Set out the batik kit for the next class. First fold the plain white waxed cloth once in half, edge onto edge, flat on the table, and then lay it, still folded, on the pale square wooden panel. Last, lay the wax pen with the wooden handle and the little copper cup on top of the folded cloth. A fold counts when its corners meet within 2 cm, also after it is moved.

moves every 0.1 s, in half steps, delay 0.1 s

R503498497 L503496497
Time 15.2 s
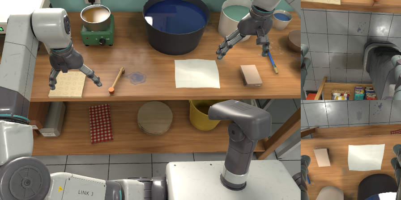C555 R576641396500600500400500498126t500425646i512574647m488574647e646625349 L440658377500600500600500502126t500575645i512426647m488426647e434625285

L502496496
L499498496500498500500
L494498492502494499500
L491498489505490496500e487514497
L486498486506488495500e479522494
L482502484506486495500e477526491
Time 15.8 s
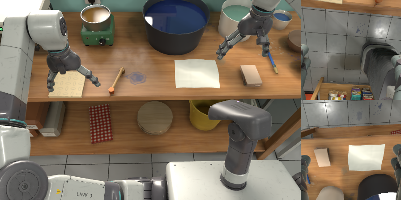C555 R576641396500600500400500498126t500425646i512574647m488574647e646626349 L439658376502600502600498507126t500575645i512426647m488426647e432626284

L477502482506480492500e474530488
L476506481507478489500e470538486
L476508481508476488500e466544487
L477512482508474488500e464552488
L482514484507472486500e464558491
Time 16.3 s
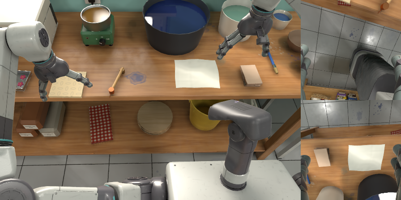C555 R576641396500600500400500498126t500425646i512574647m488574647e646625349 L432660372510599509596488525126t500575645i512426647m488426647e425636278

L485518489507472484500e463566497
L489520493507472484500e463572502
L494522499506472482500e462576511
L502522506505472481500e464578520
L512520514506474479500e468578530
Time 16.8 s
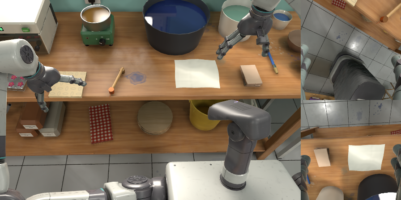C555 R576641396500600500400500498126t500425646i512574647m488574647e646626349 L429666371522596520583471547126t500575645i512426647m488426647e415655277

L522518520505476481500e471582540
L530514527503476482500e477574553
L539512535502478480500e481572565
L548508538499484480500e486566574
L557508543497488481500e494560586
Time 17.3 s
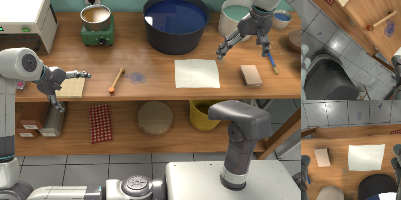C555 R576641396500600500400500498126t500425646i512574647m488574647e646626349 L436671379534590528565456562126t500575645i512426647m488426647e408674286

L561510548494490484500e499550589
Re494502505 L565514550490494485500e506536591
L569514549485500489500e511520588
L576516551484502493500e517510595
L582510551485504497500e522496591
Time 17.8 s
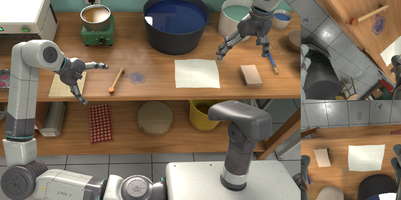C555 R576641395500600500400500498126t500425646i512574647m488574647e646626349 L453675391544587522555455570126t500575645i512426647m488426647e408685307

L578510544483504501500e524486579
L578508537484502506500e527476576
L575504534485502510500e531468571
L571504529485500513500e533460564
L567500527487498516500e535452557
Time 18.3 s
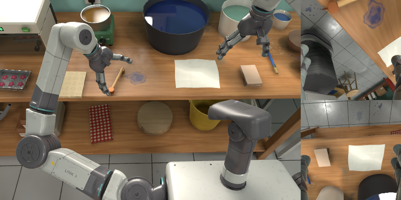C555 R576641396500600500400500498126t500425646i512574647m488574647e646626349 L472678402540591507559468574126t500575645i512426647m488426647e415680327

L559498521490496519500e536452553
L551496517493496519500e536452546
L546494514494494521500e536450540
L537494513495492519500e533452530
L532490510497492521500e535448523
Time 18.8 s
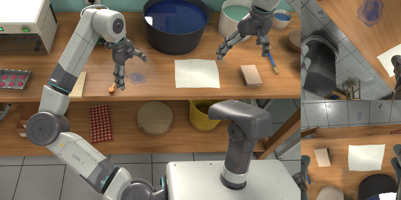C555 R576641396500600500400500498126t500425646i512574647m488574647e646626349 L486678408523597500560486579126t500575645i512426647m488426647e424667339

L524490506498492520500e531454518
L518492506498492517500e531460518
L514492507500490516500e526466512
L511490504500492516500e526464509
L507490502500494513500e522472508
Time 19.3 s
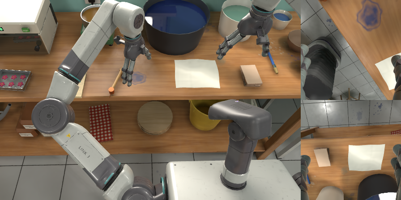C555 R576641396500600500400500498126t500425646i512574647m488574647e646625349 L490677410507600500555496584126t500575645i512426647m488426647e431655342

L506488501501494510500e519478507
L503494500501496507500e514488507
L503494500501498504500
L502496499
hold
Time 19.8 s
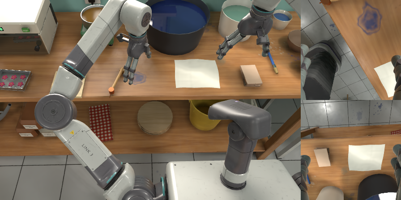C555 R576641396500600500400500498126t500425646i512574647m488574647e646626349 L491676411500600500552500586126t500575645i512426647m488426647e434650343

hold
hold
hold
L502496496
L503494495
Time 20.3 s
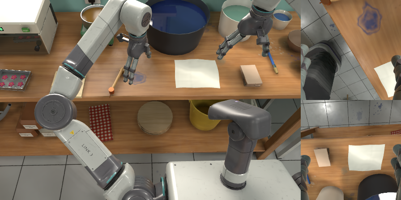C555 R576641396500600500400500498126t500425646i512574647m488574647e646626349 L491676411500600500552500586126t500575645i512426647m488426647e434650343

hold
hold
hold
R501506507500490500500t500503500i500497500m500497500 L511500504500496500500t500497500i500503500m500503500
R500514516500480500500t500509500i500491500m500491500 L522504510500492500500t500491500i500509500m500509500
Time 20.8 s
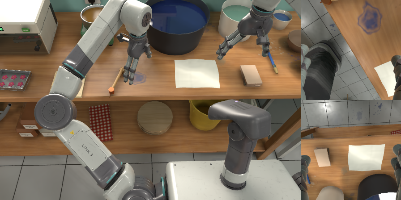C555 R576641396500600500400500497126t500425646i512574647m488574647e646626349 L491675410500600500551500586126t500575645i512426647m488426647e434650342

R502524524500472500500t500512500i500488500m500488500 L533506517500490500500t500488500i500512500m500512500
R503530531500466500500t500510500i500489500m500489500 L535508520500488500500t500489500i500511500m500511500
R503532531501462502500t500508499i500490499m500490499 L538508520500488500500t500492500i500511500m500511500
R501534533501462502500t500506500i500489500m500489500 L539508519501486502500t500494500i500511500m500511500
R500532531500462500500t500506500i500489500m500489500 L539508519501486502500t500495500i500511500m500511500
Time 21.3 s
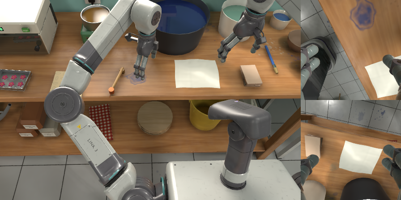C555 R576648403500600500405500469100t500440646i512557647m488557647e646630353 L499678416500600499543500590100t500560646i512443647m488443647e440649348

R500534531500462500500t500506500i500488500m500488500 L541508521500488500500t500494500i500511500m500511500
R500536531500462500500t500507500i500489500m500489500 L538510520500488500500t500493500i500511500m500511500
R501536533500462500500t500508500i500489500m500489500 L538510520502486499500t500492500i500511500m500511500e533498524
R500536531501462502500t500509500i500488500m500488500 L537508519502486499500t500492500i500511500m500511500e534494521
R500536528501462502500t500509500i500488500m500488500 L537508519500488500500t500491500i500512500m500512500
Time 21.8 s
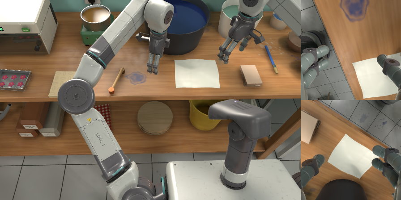C555 R576658413500600499421500438073t500450646i512540647m488540647e645635359 L509681422500600500531500595074t500550646i512459647m488459647e448648353

R502538530500462500500t500509500i500489500m500489500 L537510519500488500500t500491500i500512500m500512500
R500542534500462500500t500509500i500495500m500495500 L539514522500486500500t500491500i500505500m500505500
R500546537500462500500t500511500i500496500m500496500 L542514525502486499500t500490500i500505500m500505500
R500548537503462500500t500512500 L543514524502488499500t500488500
R500548534503462500500t500502499i500496499m500496499 L542512522501488502500t500498499i500504499m500504499
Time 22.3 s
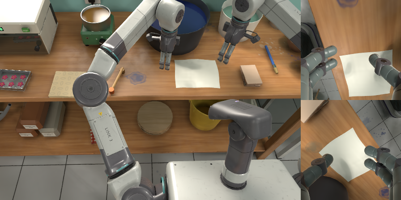C555 R576670422500600499447499415047t500465646i512529647m488529647e644641363 L520685428500600500520500598048t500536646i512471647m488471647e457647359

R500548534500462500500t500502500i500499500m500499500 L542514522501486502500t500495499i500506499m500506499
R501550536500462500500t500502500i500499500m500499500 L542514522500486500500t500499500i500501500m500501500
R501552536500462500500t500508499i500497499m500497499 L539516522502488499500t500494499i500502499m500502499
R500552534501462502500t500502500i500501500m500501500 L539516522502488499500t500497500i500497500m500497500
R499548530501464502500t500501500i500501500m500501500 L537514519500488500500
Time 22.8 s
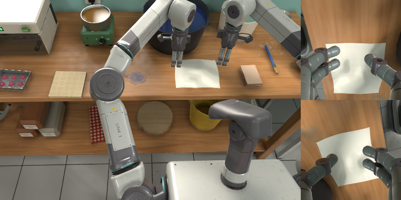C555 R576684432500600499479499402037t500472645i512526646m488526646e642648368 L530689434500600500508500600037t500529645i512475646m488475646e467649364

R499538524502472499500 L530510514500490500500
R501528517502480499500 L520506509500492500500
R499514506500488500500 L509502505
R500502500
hold
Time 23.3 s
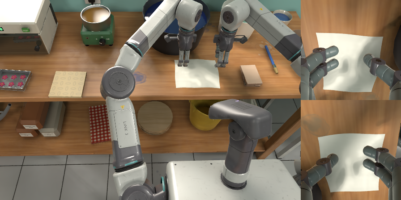C555 R576692437500600499499499400039t500471645i512527646m488527646e641654371 L536692438500600499501501600038t500528645i512473646m488473646e475650367

L499496496
hold
hold
R500496497
L497496497
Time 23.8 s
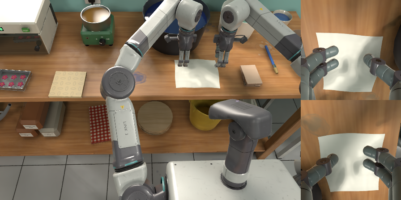C555 R576692437500600499499499400039t500471645i512527646m488527646e640654371 L536692438500600499501501600039t500528645i512473646m488473646e475650367

R501494494
hold
R500496497
hold
R500510497 L500512497
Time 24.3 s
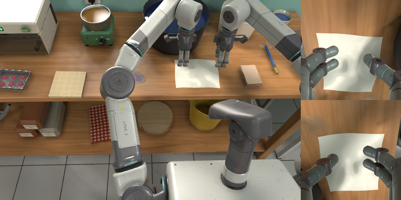C555 R576692437500600500499500400039t500471645i512527646m488527646e641653371 L536692438500600499501501600039t500528645i512473646m488473646e475650367

R502534496e502514506 L499534496
R503554497 L498552494
R503560497 L497558497
R503552497 L497552497
R503540497 L499540496
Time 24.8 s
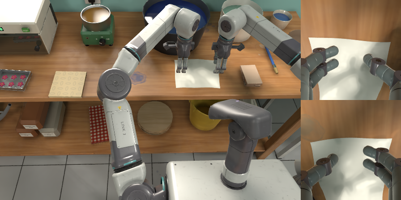C555 R577703437500600499499499400039t500471645i512527646m488527646e643657371 L536703438500600499501501600039t500528645i512473646m488473646e472654368

R502532496 L501532494
R499528496 L500528497
R500522497 L500522497
hold
hold
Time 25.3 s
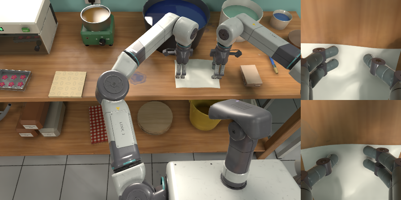C555 R577711437500600500499500400039t500472645i512527646m488527646e645661372 L536711437500600500501500600038t500528645i512473646m488473646e470658369

R500502497 L499502498
hold
Lt500495500i500505500m500505500
Lt500489500i500510500m500510500
Lt500488500i500511500m500511500
Ri500501501 Lt500498500i500501500m500501500
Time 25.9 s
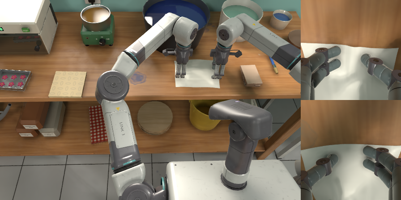C555 R577711437500600500499500400039t500471645i512527646m488527646e645661372 L536711437500600500501500600026t500522645i512478646m488478646e470658369

Lt500494498i500504499m500505499
Lt500491497i500507498m500508498
R502502499 Lt500490497i500508498
Ri500502501
L500498497t500495499i500504499m500504499
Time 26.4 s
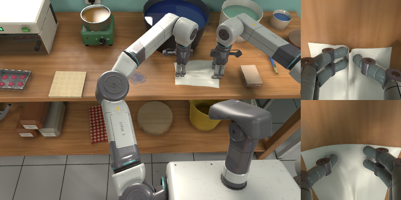C555 R577711437500600500499500400039t500471645i512527646m488527646e645661372 L536712437500600499501501600005t500510642i512487644m488488644e470658369

Li500503500m500503500
Li500503500m500503500
Rt500501500i500500501m500499500
Rt500505500i500495500m500495500 Lt500498500i500503500m500503500
Lt500497500i500503500
Rt500505500i500495500m500495500 Lt500497499m500503499
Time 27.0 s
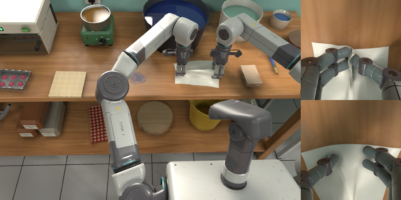C555 R577711437500600499499499400034t500474645i512526647m488525646e645661372 L536712437500600499501501600000t500506642i512492644m488492644e470658369

Rt500505500i500495500m500496500 Lt500496499i500503499m500503499
Ri500495500m500496500 Li500504499m500504499
Rt500504500i500495500m500496500
Rt500504500i500496500m500496500
Rt500504500i500496500m500496500 Lt500496499i500504499m500504499
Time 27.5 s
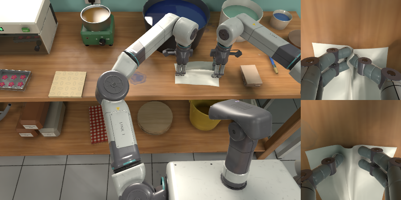C555 R577711437500600500499500400021t500480645i512518646m488519646e645661372 L536711437500600499501501600000t500506643i512493645m488493645e470658369

Rt500504500i500496500m500496500
Rt500504500i500496500m500496500 Lt500495498
Rt500504500i500496500m500496500 Li500505499m500505499
Rt500504500i500496500m500496500
Rt500504501i500496501m500496501 Lm500505498
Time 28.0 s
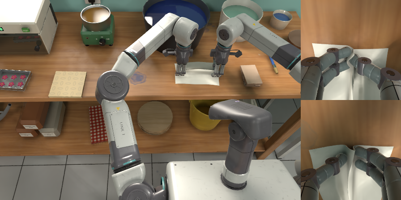C555 R577711437500600500499500400010t500486645i512513646m488513646e646661372 L536711437500600499501501600000t500506643i512493645m488493645e470658369

Rt500503501i500496501m500496501 Lt500494498i500505498
Rt500504500i500496500m500496500
Rt500505500i500495500m500494500 Lm500505498
Rt500505500i500495500m500495500 Li500506498
Rt500504500i500495500m500495500 Lt500494497
